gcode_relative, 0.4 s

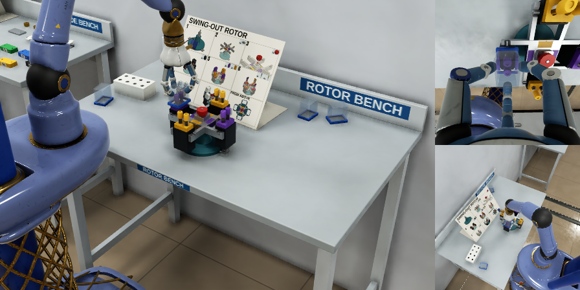R 418 -144 171, 2 0 -100, -52 -85 -1, 42, tips 0 -30 146, 26 14 146, -24 14 146. Base. Camera -783 -1144 943, 69 49 -53, 57 -82 -1

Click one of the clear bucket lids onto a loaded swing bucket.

G91 G1 X-0.2 Y0.7 Z-11.3 A0.0 B0.0 C0.0 S27.2
